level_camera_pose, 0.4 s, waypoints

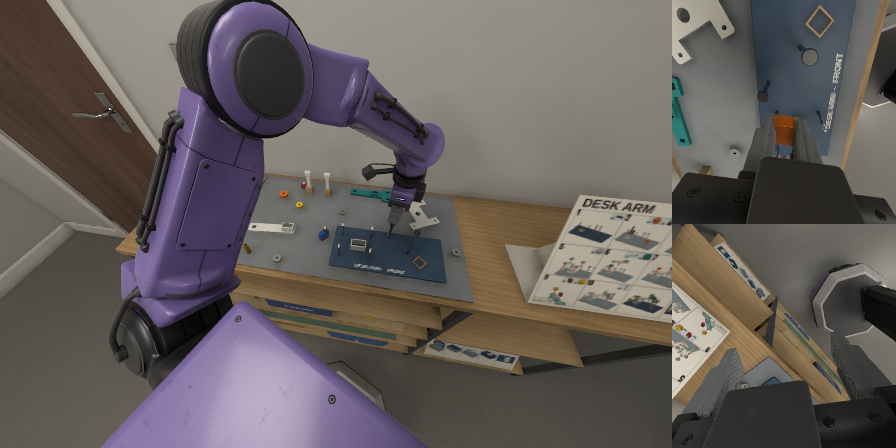R 468 314 21, 0 100 0, -64 0 -77, 94. L 157 455 390, -1 100 1, -35 0 -94, 21. Base. Head 34 52. Camera 615, 0 78 62, 100 0 0
R617578255500600500436500423094 L539614347499600501465500406021 B500500500 E500500

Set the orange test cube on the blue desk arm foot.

L559611333500600500430500428000
